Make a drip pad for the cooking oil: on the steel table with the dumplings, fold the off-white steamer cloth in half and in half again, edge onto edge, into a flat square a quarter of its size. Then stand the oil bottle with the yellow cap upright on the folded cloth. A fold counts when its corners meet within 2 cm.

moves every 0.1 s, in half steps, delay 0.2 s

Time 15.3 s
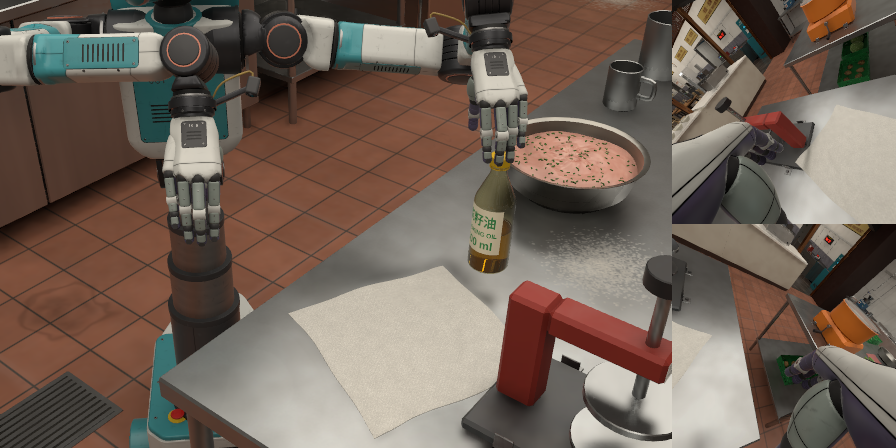C533 R459665508500600500511500401093t515490622i521603619m504605623r487605619l472601598e373623545 L559656547500600500489500599093t515510622i521397619m504395623r487394619l472399598e564658636

hold
R499492502 L499492502
R499478502e500482503 L500478503e498484499
R499460502e501466506 L500462503e500470497
R500450503e502460507 L499450502e500450503
R500456503e502464504 L499454502e499448507
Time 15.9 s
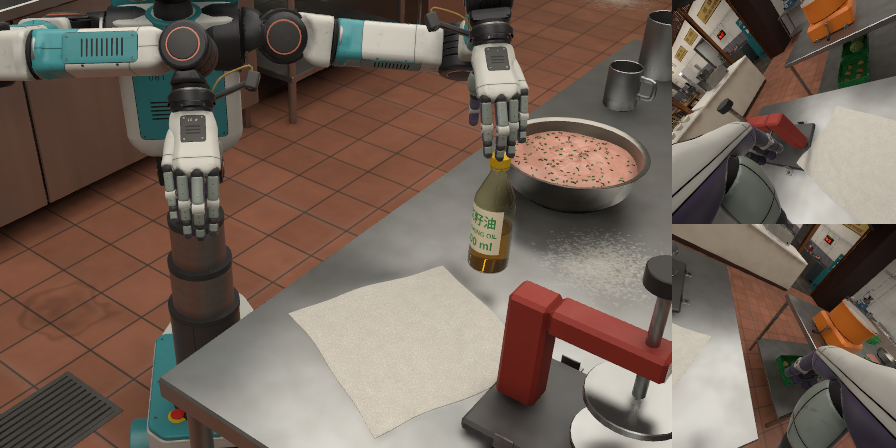C533 R459661507500600500511500401093t515490622i521603619m504605623r487605619l472601598e373621545 L560652548500600500489500599093t515510622i521397619m504395623r487394619l472399598e564656636

R500460500e501462506 L500458500e501454506
R500466500e501466506 L498468499e499464502
R500478500e500474503 L498478499e498480499
Re500486500 L501490498e497498495
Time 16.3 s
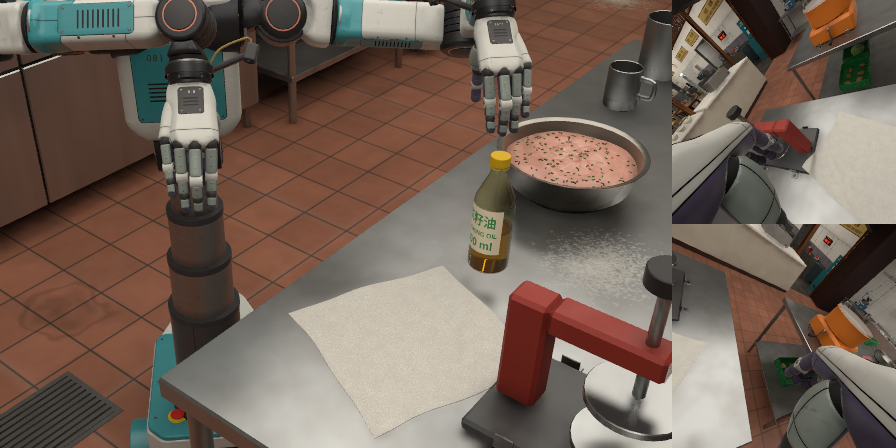C533 R459651508500600500511500401093t515490622i521603619m504605623r487605619l472601598e374612546 L559643548500600500489500599093t515510622i521397619m504395623r487394619l472399598e564645637

R498500499
hold
hold
hold
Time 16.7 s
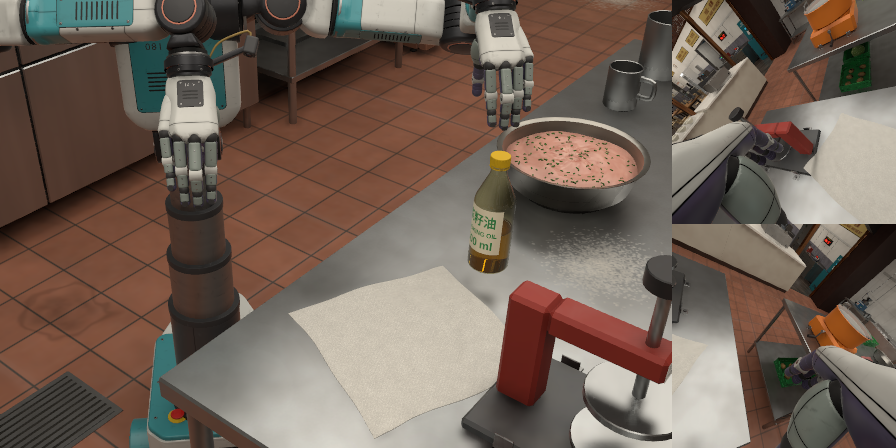C533 R459650508500600500511500401093t515490622i521603619m504605623r487605619l472601598e374609546 L560641547500600500489500599093t515510622i521397619m504395623r487394619l472399598e563642636

L499498502
R503500503501500498500
R508504509506502492500
R514510517512504486500
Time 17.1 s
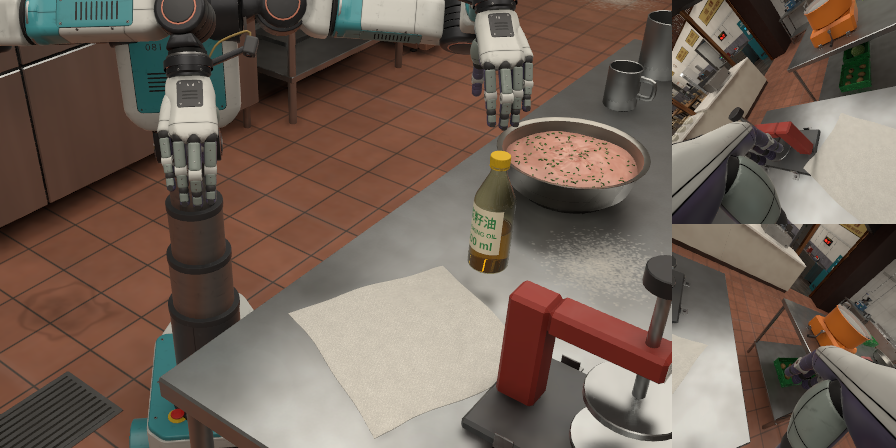C533 R459650508500600500511500401093t515490622i521603619m504605623r487605619l472601598e374609546 L559641547500600500489500599093t515510622i521397619m504395623r487394619l472399598e564642636

R520514522518504481500e495514496
R525516529525506476500e495514496
R532514537530508470500e492526494
R538514545537512465500e494534492
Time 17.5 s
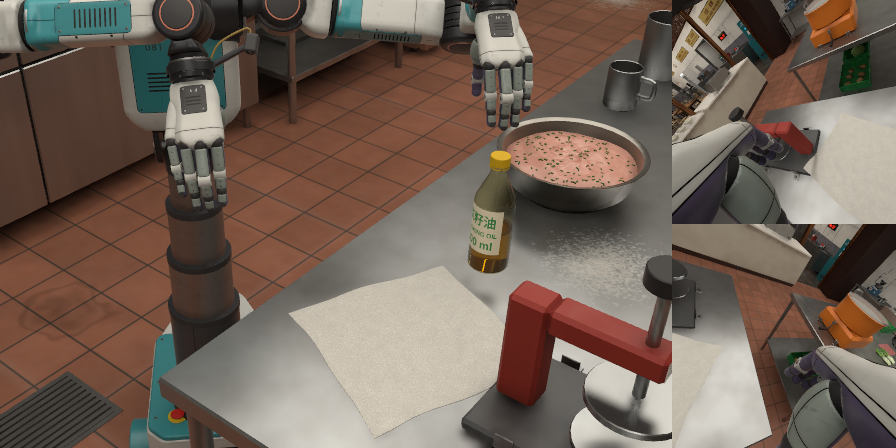C533 R463652512512599511509510401093t515490622i521603619m504605623r487605619l472602598e373611546 L559641547500600500489500599093t515510622i521397619m504395623r487394619l472399598e564642636

R543510549545514462500e494538492
R545500553551518457500e491542492
R545490556558522455500e487544494
R545478556568526453500e490548494
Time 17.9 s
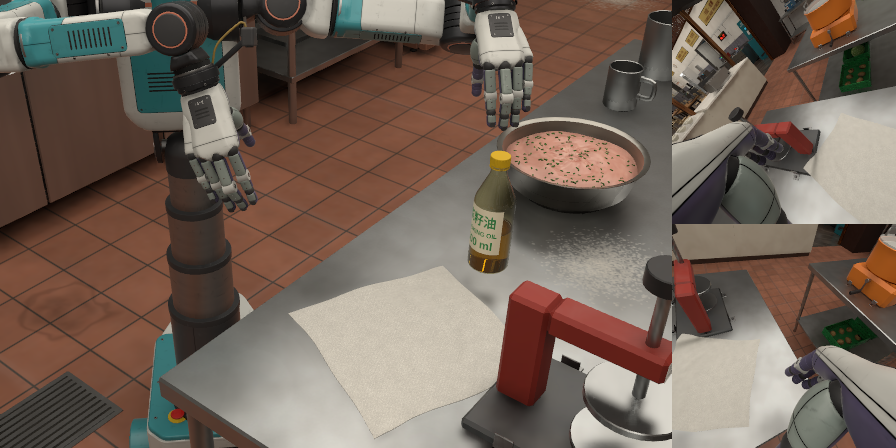C533 R473654523540584537506538408093t515490622i521603619m504605623r487605619l472602598e372618544 L560641547500600500489500599093t515510622i521397619m504395623r487394619l472399598e564642636

R541464550578528453500e488554495
R535450542585530454500e483560499
R527434530592534455500e484562500
R517424517601534457500e482566503
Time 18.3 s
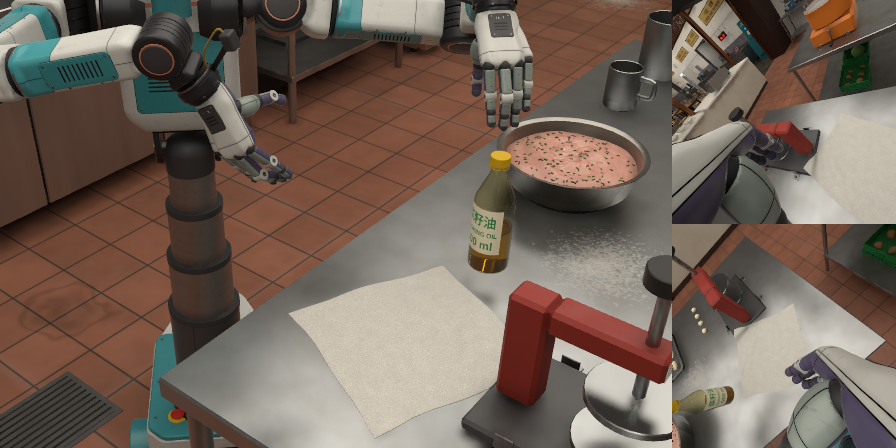C533 R484647535572536559510579439093t515490622i521603619m504605623r487605619l472602598e369629543 L559641547500600500489500599093t515510622i521397619m504395623r487394619l472399598e564642636

R508420496611534457500e482568506
R502418473621534461500e485564508
R503426453630532465500e492558509
R510446438631530471500e505546507
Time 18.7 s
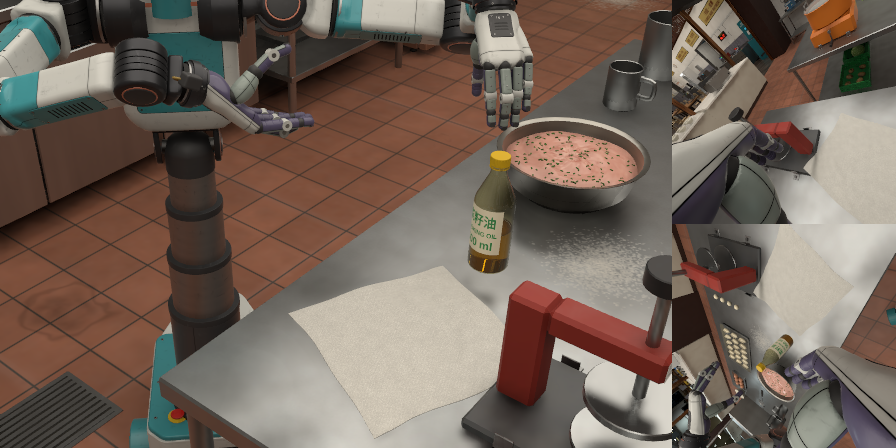C533 R488627536587467536532594508093t515490622i521603619m504605623r487605619l472602598e365642544 L559641547500600500489500599093t515510622i521397619m504395623r487394619l472399598e564642636

R519472433627528479500e512536505
R527496434623524483500e519526503
R530516436619522485500
R532528440612522487500
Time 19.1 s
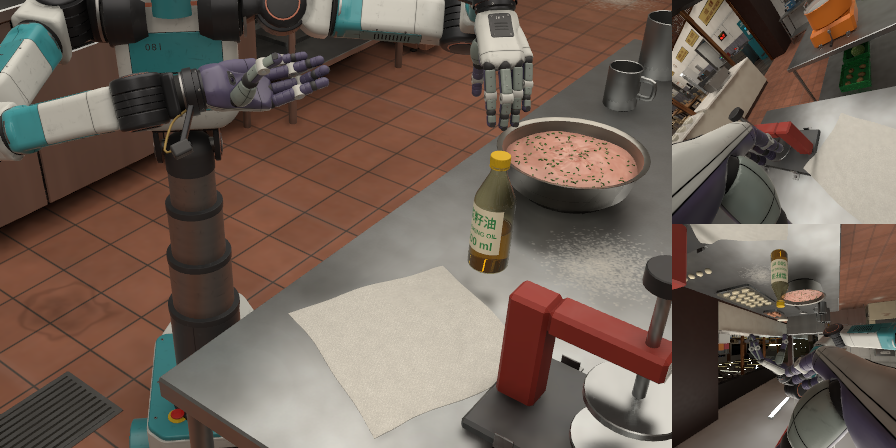C533 R491617520579447468557542571093t515490622i521603619m504605623r487605619l472602598e365652545 L559641547500600500489500599093t515510622i521397619m504395623r487394619l472399598e563642636

R531534448607524490500
R528534453599526491500
R524534462589528493500e526462491
R518538469583530494500e527448489
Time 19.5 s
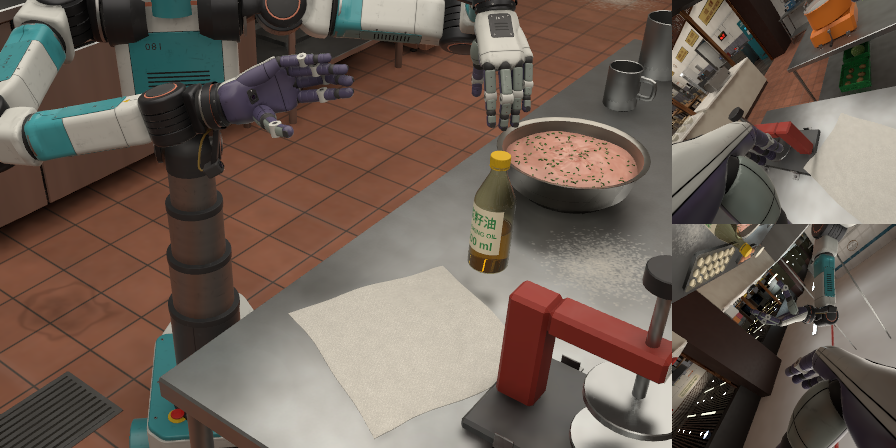C533 R497624505566489425570473566093t515490622i521603619m504605623r487605619l472602598e371653544 L559641547500600500489500599093t515510622i521397619m504395623r487394619l472399598e563642636

R510538472576534493500e525450492
R501542477570538494500e526446493
R493544481565542494500e527448496
R481548482560546493500e525448498
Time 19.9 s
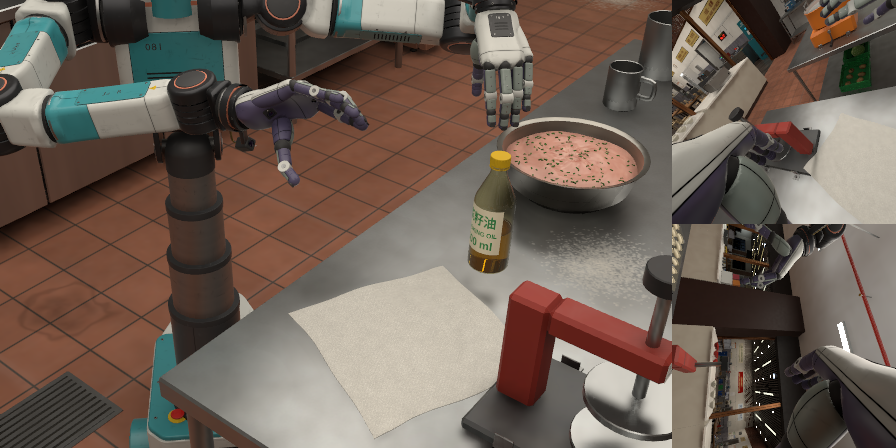C533 R500635497547536419578440519093t515490622i521603619m504605623r487605619l472602598e377644543 L559641547500600500489500599093t515510622i521397619m504395623r487394619l472399598e563642636

R472550484558550493500e526450501
R460554485558552493500e522456502
R455556491556550495500e519464503
R459558497552542497500e514478502
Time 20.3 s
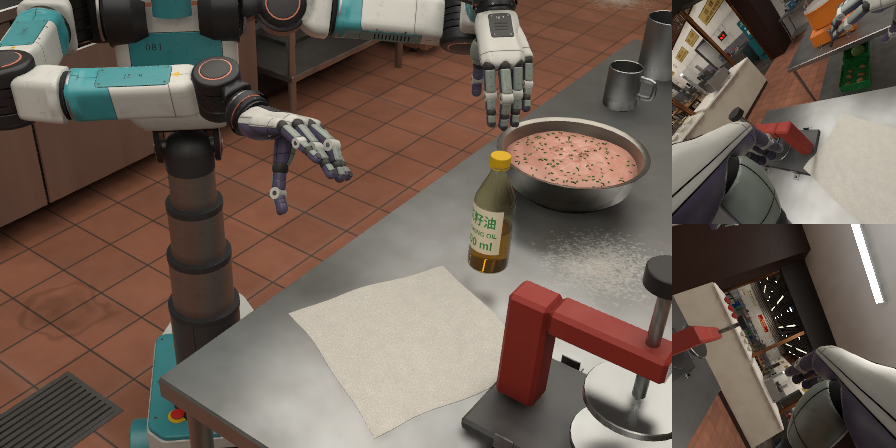C533 R494648494523570432570440462093t515490622i521603619m504605623r487605619l472602598e382633542 L560641547500600500489500599093t515510622i521397619m504395623r487394619l472399598e563642636

R468552504548532498500e513492500
R473544511545526499500e510492501
R477538515540522499500e507494501
R480532517537520499500e507496501
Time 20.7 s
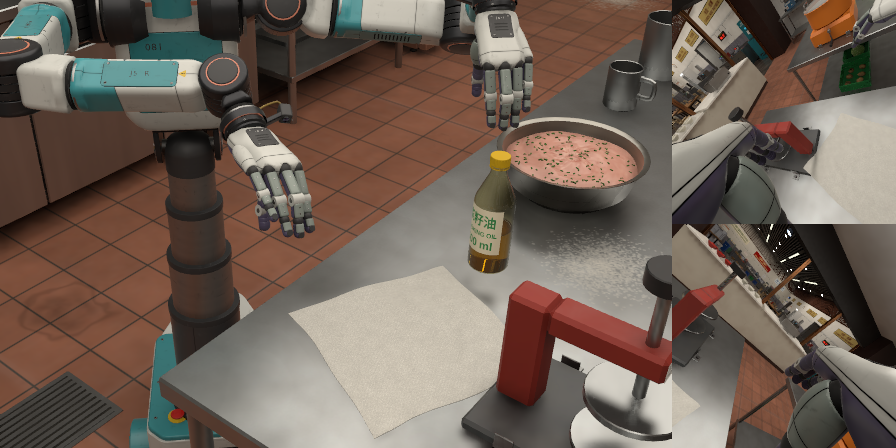C533 R485661494508591460551462423093t515490622i521603619m504605623r487605619l472602598e385629542 L559641547500600500489500599093t515510622i521397619m504395623r487394619l472399598e563642636

R485530521534516500500e506502499
R487524518528514500500e504498501
R489518519524512499500e506502499
R492510519520510498500e503498500
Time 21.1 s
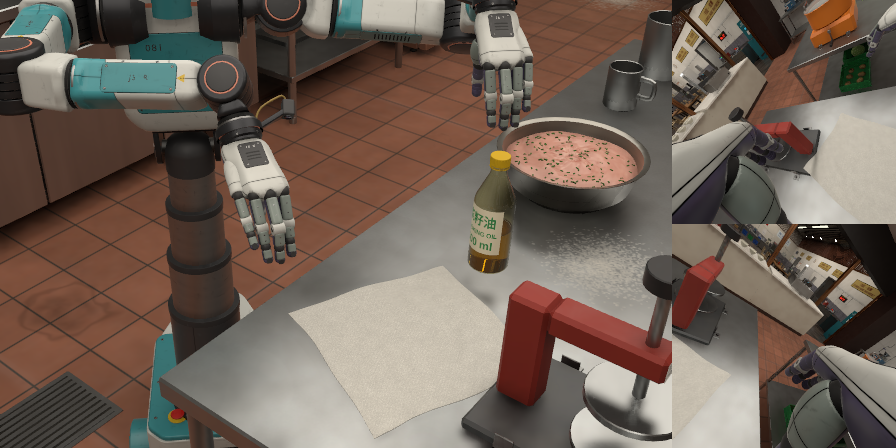C533 R481669499505599486539485409093t515490622i521603619m504605623r487605619l472602598e386628542 L559641547500600500489500599093t515510622i521397619m504395623r487394619l472399598e564642636

R493514512517508501500e503502500 L499500502
R495506506513506500500e502496501 L500498500
R496504507507504501500 L500500500
hold
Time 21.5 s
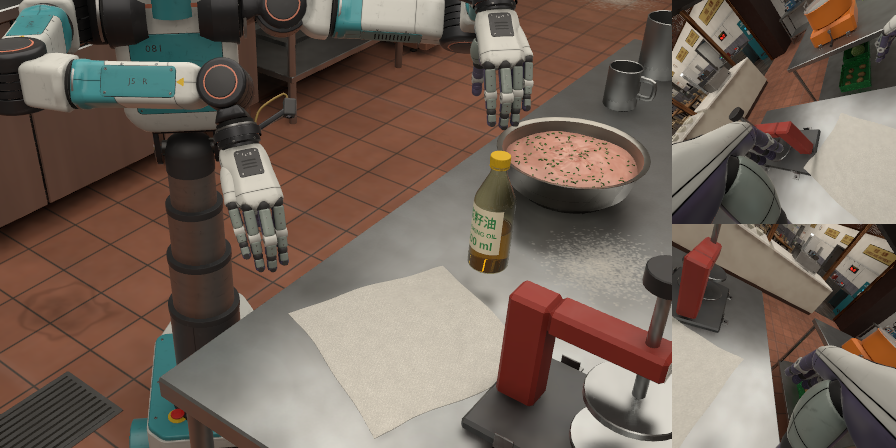C533 R479673503505600500532499405093t515490622i521603619m504605623r487605619l472602598e387628542 L560641548500600500489500599093t515510622i521397619m504395623r487394619l472399598e564642637

hold
hold
R500498503
hold
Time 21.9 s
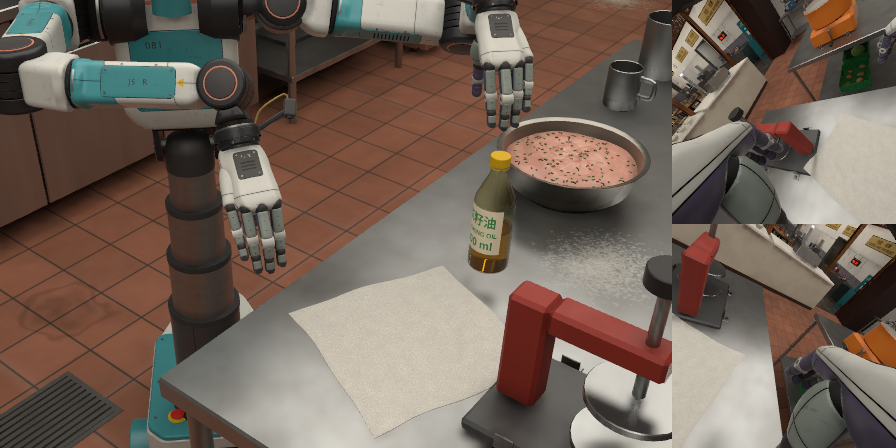C533 R479673503505600502531500405093t515490622i521603619m504605623r487605619l472602598e387628543 L560641547500600500489500599093t515510622i521397619m504395623r487394619l472399598e563643636

R503502500t500503500i500497501m500496500r500497500l500498501 L498504499t500497500i500503501m500503500r500504500l500502501
R508508499501498498500t500507500i500494502m500493500r500493500l500495503 L499516494500496500500t500493500i500506502m500507500r500507500l500505503
R515516497501496498500t500510500i500491503m500490500r500490500l500493504 L501534490501492498500t500490500i500509503m500510500r500510500l500507504
R524526496501494498500t500511500i500490503m500489500r500489500l500494503 L500556482501490496500t500489500i500510503m500511500r500510500l500506503
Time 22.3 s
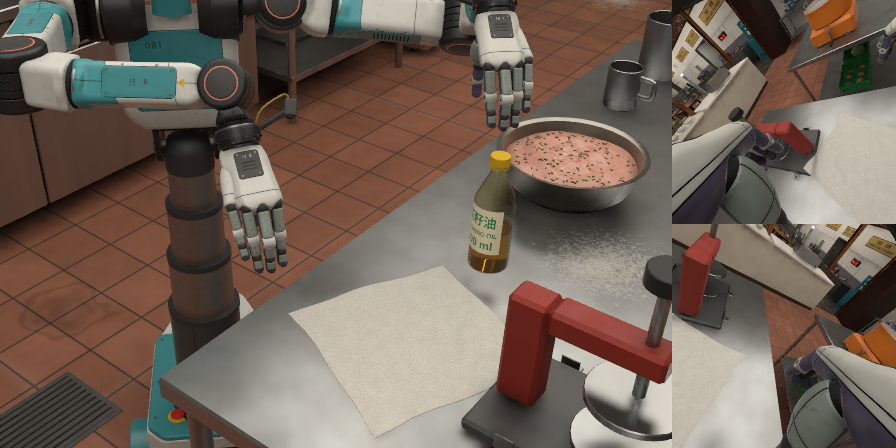C533 R479673504505600502531500405093t515492622i521602620m504603623r488604620l472600599e387628543 L559642547500600500489500599093t515508622i521398620m504397623r488397620l472400599e563643636

R534538497501494498500t500511500i500490502m500489500r500489500l501493503 L501574474501488496500t500489500i500510502m500511500r500510500l501507503
R541546495500492497500t500509500i500496501m500498500r500495500 L500586469500484497500t500491500i500504501m500502500r500505500
R543548492500492497500t500499500m500499500r500501500l501500500 L501594467501482496500t500501500m500501500r500499500l501500500
R543550492500492497500t500499500i500498500m500498500r500499500l500499500 L498596467501482496500t500501500i500502500m500502500r500501500l500501500
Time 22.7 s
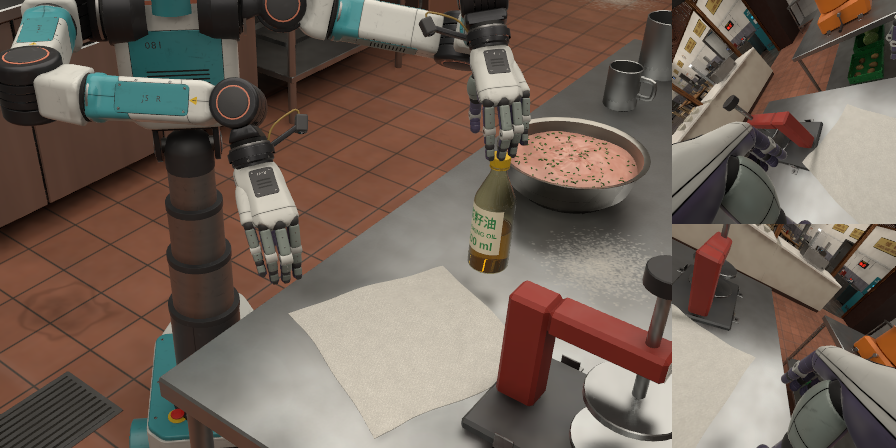C533 R486680503506600503535501407070t515505622i521590623m504590623r488590620l472592603e391632543 L560656542502600501480499598070t515495622i521410623m504410623r488409620l472408603e562650635

R544548495500490497500t500501500i500496501m500498500l500498501 L498594467501482496500t500499500i500504501m500502500r500503500l500502501
R544548495500490497500t501517499i500489501m500495500 L500596466501484496500t501483499i500511501m500505500
R545548493500492497500t500501500i500499500m500499500l500501500 L501596467499484494500t500499500i500501500m500502500r500501500l500499500
R545550493500492497500t500504500i500498500m500498500l500499500 L500596469499482494500t500496500i500502500m500502500l500501500
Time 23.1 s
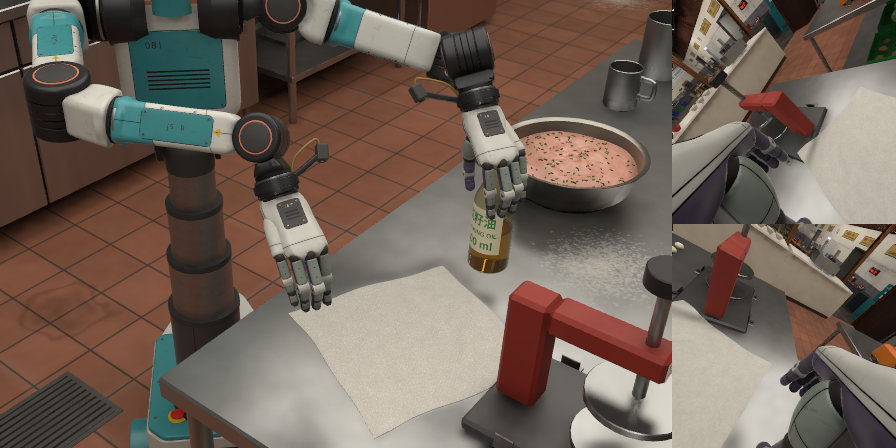C533 R496691501507600504542501409067t515507622i521587623m504589623r488589620l472590604e400639545 L560677535505600503466499594066t515493622i521413623m504411623r488411620l472410604e560659633

R541546495500492497500t499493500i500505500m500501500e544522516 L500590469501482496500t499507500i500495500m500499500
R535540495500492497500t500496500 L499578470501486496500
R528528495l500499501 L499560479500490497500t500504500l500501501
R520518498500498497500l500498501 L500538487500492497500l500502501
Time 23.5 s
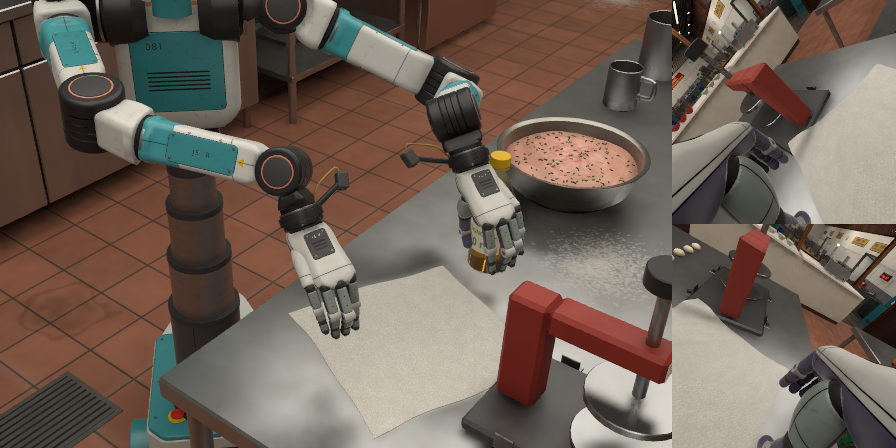C533 R505702500508600505548501412062t515510622i521586623m504587623r488589620l472589604e411646548 L560698528508600505454499589061t515490622i521414623m504413623r488411620l472412604e555670628

R510510501498498499500l500499501 L498522496l500501500
Rl500501500 Ll500499500
hold
Ll500499500
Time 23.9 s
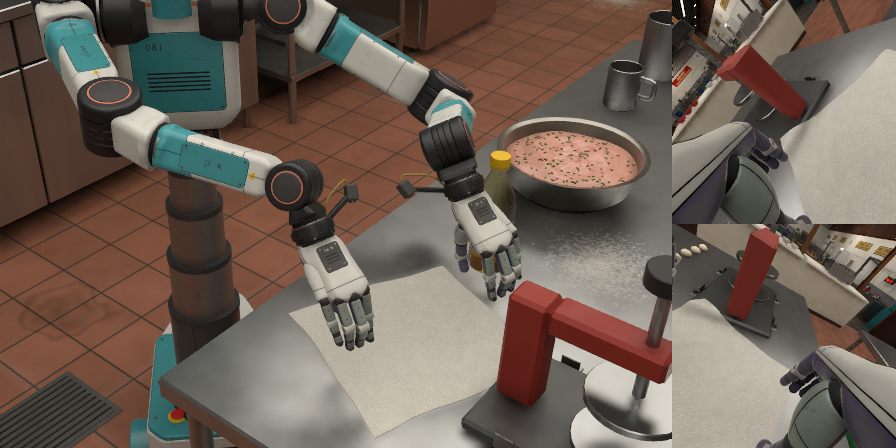C533 R509706499509599505550500413065t515507622i521587623m504588623r488589620l472587605e417649551 L560706525509599505450500587065t515493622i521413623m504412623r488411620l472413605e552676624

hold
hold
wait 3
R500508500 L500508500
R498520499503500500500 L500518500
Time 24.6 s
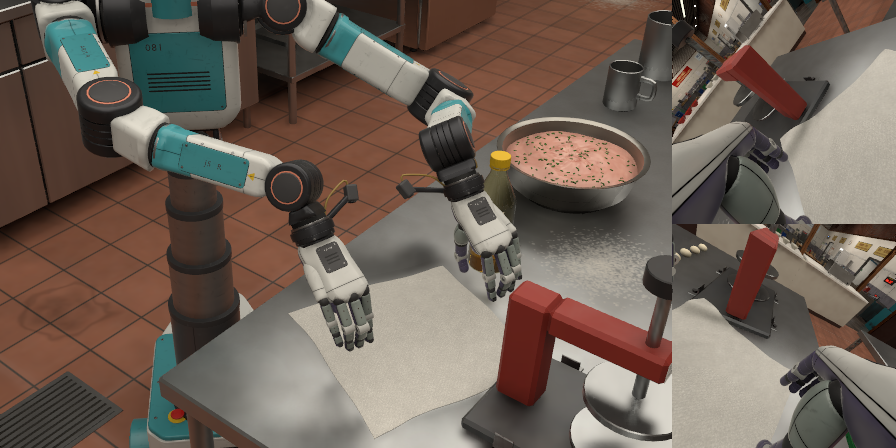C533 R509706499509599505550500413066t515507622i521587623m504588623r488589620l472589604e417649551 L560706525509599505450500587065t515493622i521413623m504412623r488411620l472412605e552676624

R500536500504500501500 L500534500
R500546500 L501546498502498501500
R500546500502500501500 L500548497
R498540499502500501500 L498542499
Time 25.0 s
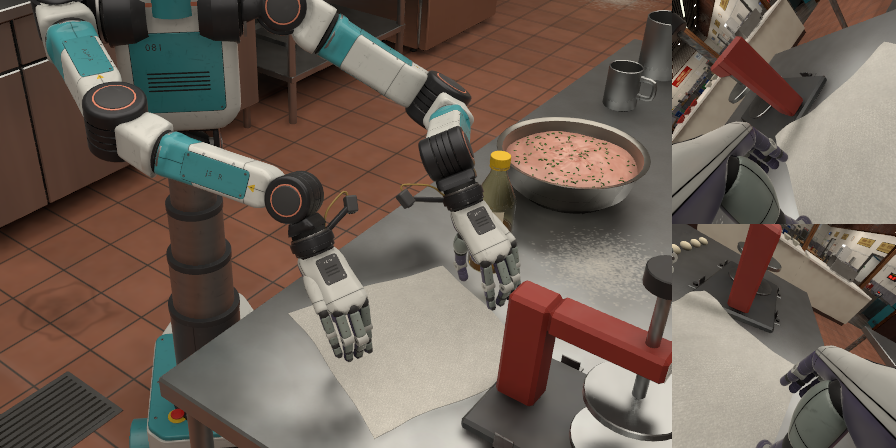C533 R509712499509599507550502413066t515507622i521587623m504588623r488589620l472589604e418651552 L560712525509599506450500587065t515493622i521413623m504412623r488411620l472412605e552677625

R500534500 L499534502
R500528500 L499528502
R500520500 L500518500
R499512502 L500512500
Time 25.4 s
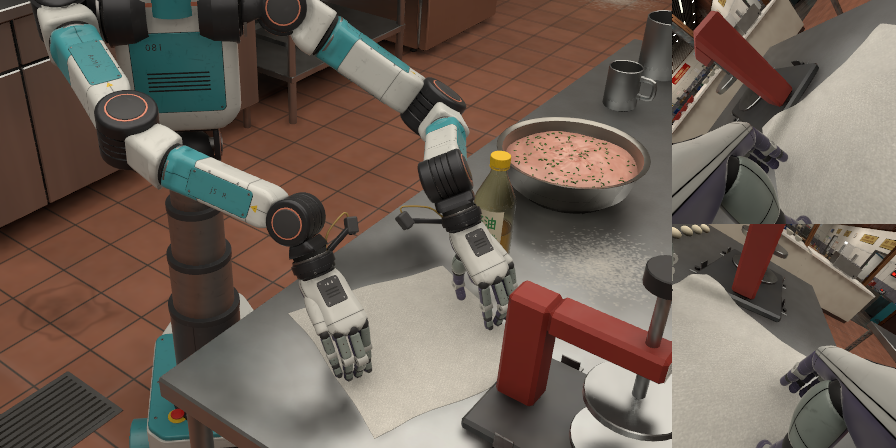C533 R509721499508599508550503413066t515507622i521587623m504588623r488589620l472589604e421657555 L560721525508599506450499586065t515493622i521413623m504412623r488411620l472412605e549681625

hold
hold
hold
hold
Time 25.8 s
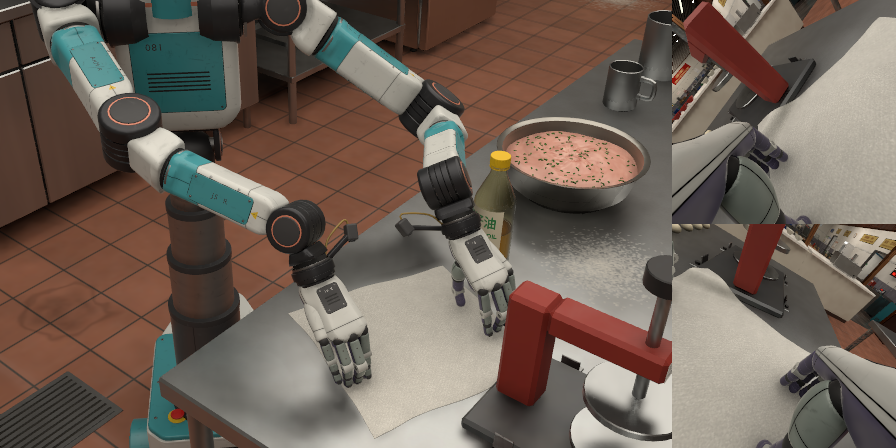C533 R509723499508599508550503413066t515507622i521587623m504588623r488589620l472589604e422658556 L560723525508599506450499586065t515493622i521413623m504412623r488411620l472412605e549682625

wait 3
L499502502
R499502502 L499504502
R499506502 L500506500
R499506502 L500508500
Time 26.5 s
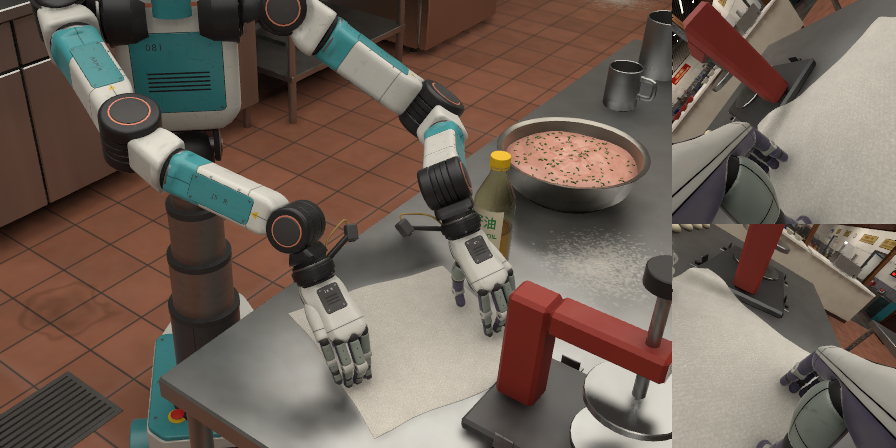C533 R509723498508599508550503413066t515507622i521587623m504588623r488589620l472589604e422658556 L560724525508599506450499586065t515493622i521413623m504412623r488411620l472412605e549682626

R499506502 L499506502
R500508500m500499500 L500508500
L502510501
hold
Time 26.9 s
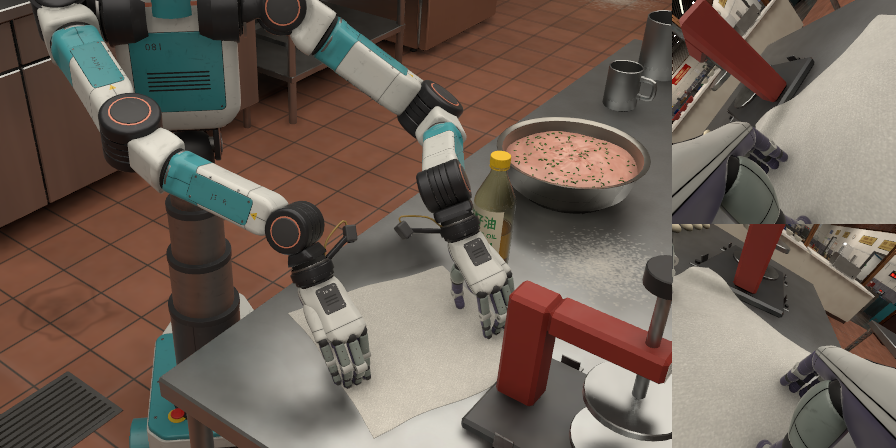C533 R508724499508599507550502413066t515507622i521587623m504588623r488589620l472589604e422659557 L560725525509599506450499586065t515493622i521412623m504412623r488411620l472412605e548683626

hold
R502508501m499500501 Lt500499500
R499508502
hold
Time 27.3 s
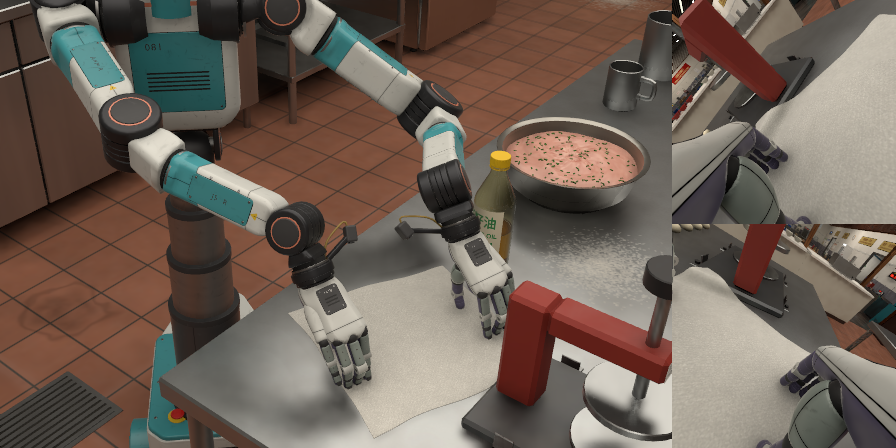C533 R509724498508599507550502413065t515507622i521587623m504587622r488589620l472589604e422659557 L560725524508599506450499586066t515493622i521413623m504412623r488411620l472412605e548683625

hold
R499510502
Rm500501501 Li500500499
L502510501i500500499
Rm501501501
hold
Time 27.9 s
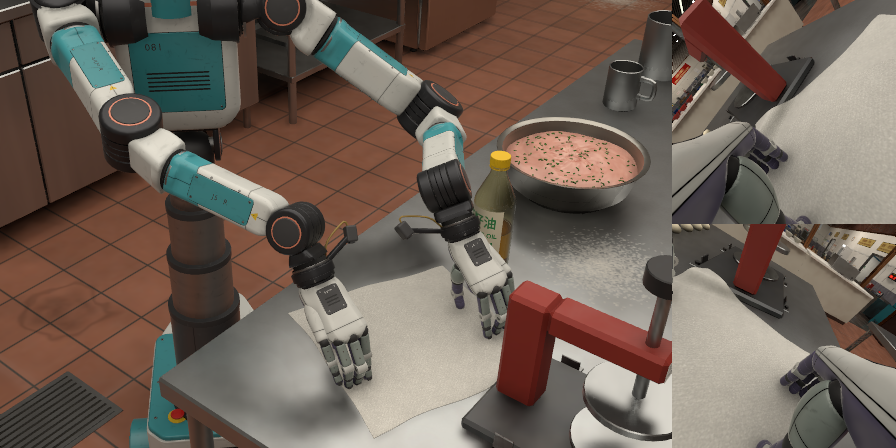C533 R509724498509599507550501413065t515507622i521587623m503587623r488589620l472589604e422659557 L560725525508599506450499586065t515493622i521412623m504412623r488411620l472412605e548683625

Rm501502501
Li500500501
Rt500502500i500498500m500499500r500498500l500499500 Lt500497500i500502501m500502500r500502500l500501500
Rt500505500i500499500r500494500l500496501 L500510500503500500500t500496500m500503500
R499508502502500501500t500510499i500497500m500497499r500494500l500495501 Li500504500m500503500r500502500l500502501
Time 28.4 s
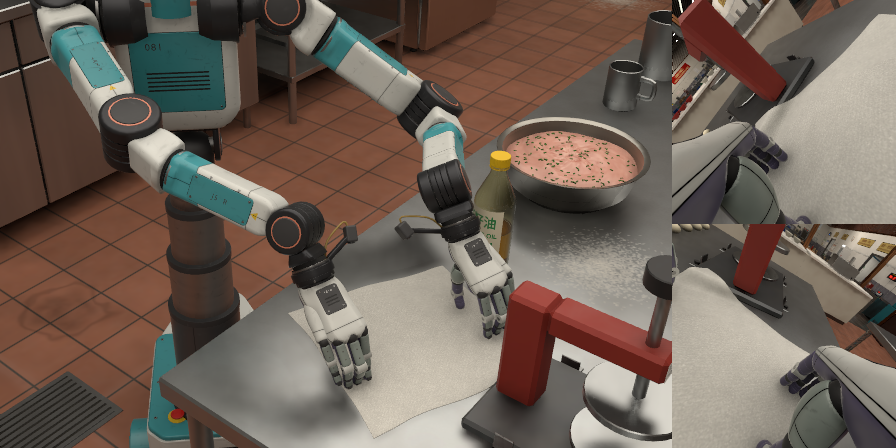C533 R509724498509599506550501413065t515507622i521587623m504587623r488589620l472589604e422659557 L560725525508599506450499586065t515493622i521412622m504412623r488411620l472412605e548683625

Rt501516498i500494501m500495500r500495500l500496501 L502512501t500496500i500503500m500501500r500505500l500504501
Rt501512499 L500512503t501489499i500507500m500503499r500506500l500505502
R499506504t501511498i500493500m500494500r500498500l500498501 Lt501482498i500511501m500505500
Rt500504499i500497500m500496500 L500510503t501482497i500511500m500505499r500504500l500503501
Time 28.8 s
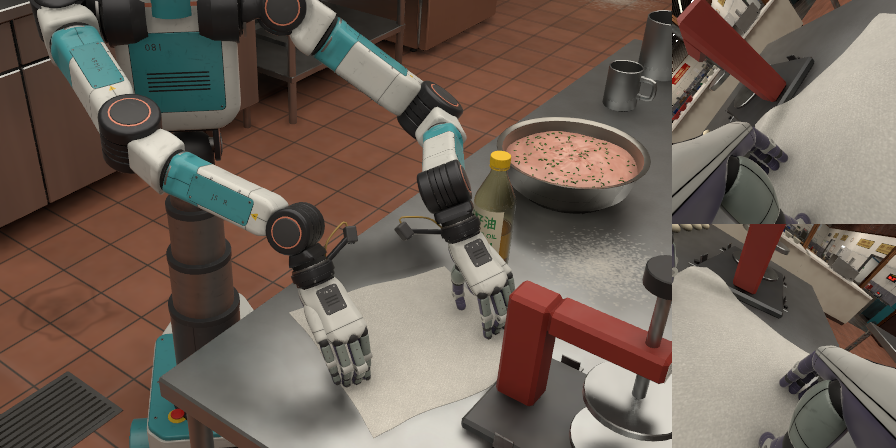C533 R509724498509599506550501413053t515517621i521584623m504585622r488583620l472584605e422659557 L560725524509599506450499586061t515490622i521414623m504414623r488414620l472414605e548683625

Rt500505499i500496500m500495500r500498500l500498501 Lt501488498i500511500m500504500r500503500
R499506502t500501500i500498500r500497500l500497501 Lm500503500l500502500
Rt500505499i500496499m500495500r500496500l500497501 Lt500496500i500508500m500504500r500504500l500503501
Rt499491502i500500499m500496501 Lt500495499i500509499m500505499r500505500l500505501
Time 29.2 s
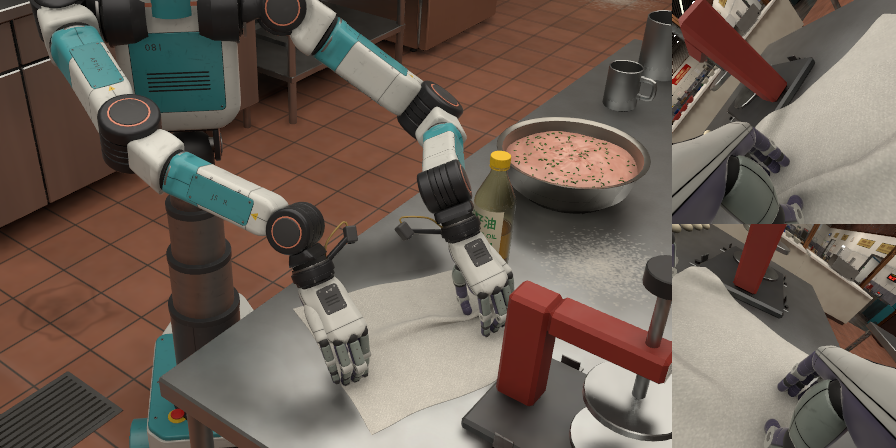C533 R509724499508599506550501413038t516527620i521578624m504581622r488581620l472582606e422659557 L560725524509599506450499586037t516472619i521421623m504420622r488420620l472419607e548683625

Rm499497501r500499500 L499512504t500494499i500510499m500508500r500508500l500507501
R499508502t499492502i500501500m499496501r500498500l500498500 Lt500497500m500506500r500505500
Rt500499500m499500500 Lt499504502i500502500m500502501r500501500l500501500
Rt500507499i500497500r500495500l500496501 Lt499510503i501498501
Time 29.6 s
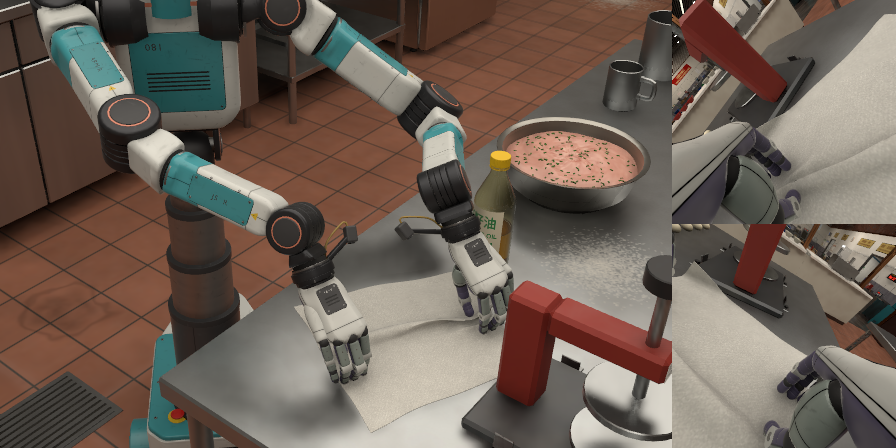C533 R509724498508599506550501413039t516522621i521576623m504577622r488577620l472579607e422659557 L560725524509599506450499586025t516467619i520428623m504426622r488426620l472424607e548683625

Rt501514497i500493499m500499499l500496501 Lt499511503i501496501m500498501r500498500
Rt501518496i500491499m500497500 L500514503t499506501i501498500m500501500r500501500l501501500
Rt501514496i500492499m500495500r500497500l501497500 L499514502m500501500
Rt501509497i500494499m500495500r500497500l501497500 L499512502t499500500i500501500r500504500l500503500
